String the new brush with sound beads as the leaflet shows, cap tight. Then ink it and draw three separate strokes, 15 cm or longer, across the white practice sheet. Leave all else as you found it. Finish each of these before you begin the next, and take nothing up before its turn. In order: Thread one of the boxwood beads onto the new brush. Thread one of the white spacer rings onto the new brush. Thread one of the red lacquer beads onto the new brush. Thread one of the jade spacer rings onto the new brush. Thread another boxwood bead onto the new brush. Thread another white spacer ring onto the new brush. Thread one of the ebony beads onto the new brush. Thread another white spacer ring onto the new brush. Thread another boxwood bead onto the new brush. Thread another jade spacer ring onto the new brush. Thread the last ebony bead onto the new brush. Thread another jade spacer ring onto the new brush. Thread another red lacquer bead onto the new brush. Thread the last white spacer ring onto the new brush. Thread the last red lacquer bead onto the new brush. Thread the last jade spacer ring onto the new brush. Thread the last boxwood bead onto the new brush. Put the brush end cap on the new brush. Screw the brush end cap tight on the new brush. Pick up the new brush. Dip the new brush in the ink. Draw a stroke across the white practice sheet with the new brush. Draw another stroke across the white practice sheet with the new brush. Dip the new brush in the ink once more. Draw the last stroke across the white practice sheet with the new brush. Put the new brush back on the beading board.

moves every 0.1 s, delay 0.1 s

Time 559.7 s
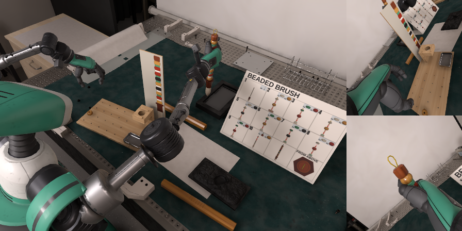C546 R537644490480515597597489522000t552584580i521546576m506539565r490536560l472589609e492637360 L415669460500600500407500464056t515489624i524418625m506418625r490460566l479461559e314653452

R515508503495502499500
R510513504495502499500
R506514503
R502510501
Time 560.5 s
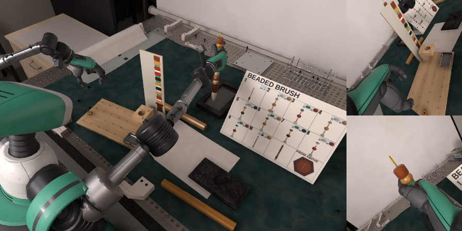C546 R543650491483521596597489520000t553584580i521546576m506539565r490537560l472589609e489640365 L416669460500600500407500464056t515489624i524418625m506418625r490460566l479461559e314653452

hold
hold
hold
hold
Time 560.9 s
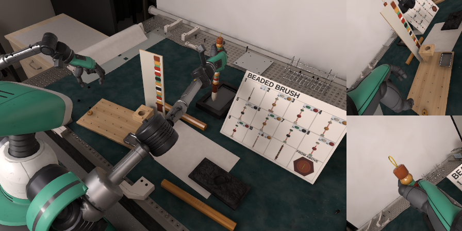C546 R543650491483521596597489520000t552584579i521546576m506539565r490537560l472589609e489640365 L415669460500600500407500464056t515489624i524418625m506418625r490460566l479461559e314653452

Rt498502499
hold
hold
hold
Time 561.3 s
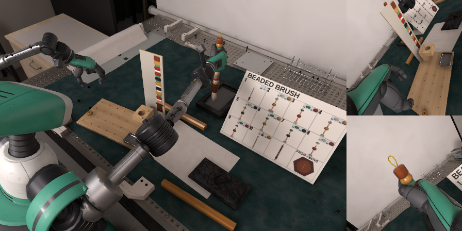C546 R543650491483521596597489520000t552584580i521546576m506539565r490537560l472589609e489640365 L415669460500600500407500464056t515489624i524418625m506418625r490460566l479461559e314653452

hold
Rt498502498
hold
hold
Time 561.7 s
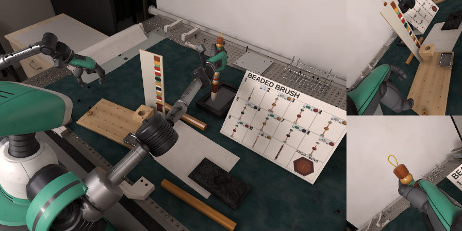C546 R543650491483521596597489520000t552584580i521546576m506539565r490536560l472589609e489640365 L415669460500600500407500464056t515489624i524418625m506418625r490460566l479461559e314653452

hold
hold
hold
hold
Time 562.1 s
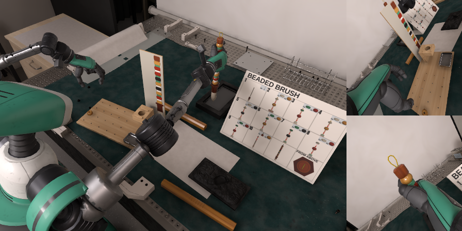C546 R543650491483521596597489520000t552584580i521546576m506540566r490537561l472589609e489640365 L415669460500600500407500464056t515489624i524418625m506418625r490460566l479461559e314653452

hold
Rt498502497
hold
Rt498502498
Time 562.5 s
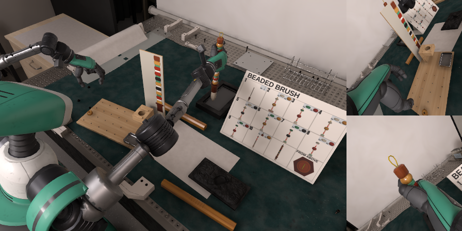C546 R543650491483521596597489520000t552584579i521546575m506540565r490536560l472589609e489640365 L415669460500600500407500464056t515489624i524418625m506418625r490460566l479461559e314653452

hold
hold
hold
Rr500502497
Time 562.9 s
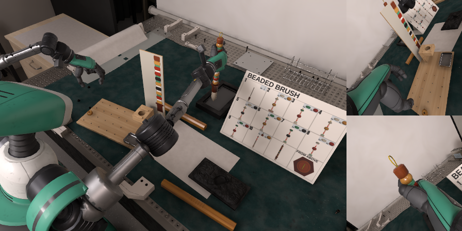C546 R543650491483521596597489520000t552584580i521546575m506539565r490537560l472589609e489640365 L415669460500600500407500464056t515489624i524418625m506418625r490460566l479461559e314653452

hold
hold
hold
hold
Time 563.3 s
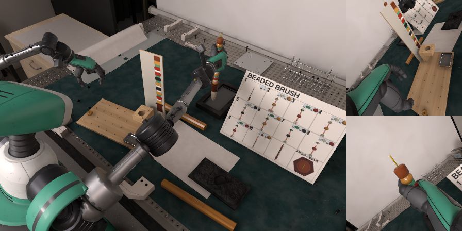C546 R543650491483521596597489520000t552585579i521546576m506540565r490536561l472589609e489640365 L415669460500600500407500464056t515489624i524418625m506418625r490460566l479461559e314653452

hold
hold
hold
hold
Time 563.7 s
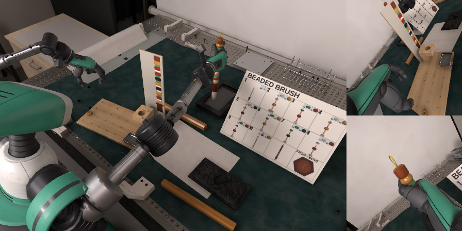C546 R543650491483521596597489520000t552584580i521546576m506539565r490536561l472589609e489640365 L415669460500600500407500464056t515489624i524418625m506418625r490460566l479461559e314653452

hold
hold
hold
hold
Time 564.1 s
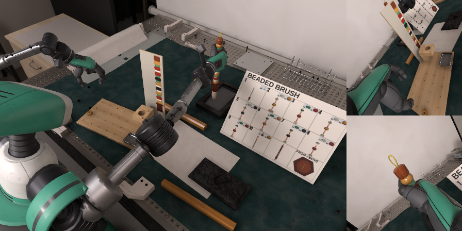C546 R543650491483521596597489520000t552584580i521546576m506539566r490536561l472589609e489640365 L415669460500600500407500464056t515489624i524418625m506418625r490460566l479461559e314653452

hold
hold
hold
hold
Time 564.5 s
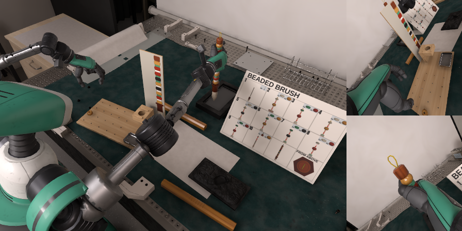C546 R543650491483521596597489520000t552584580i521546576m506539566r490536561l472589609e489640365 L415669460500600500407500464056t515489624i524418625m506418625r490460566l479461559e314653452

hold
R500506499
R500513499
R501517499
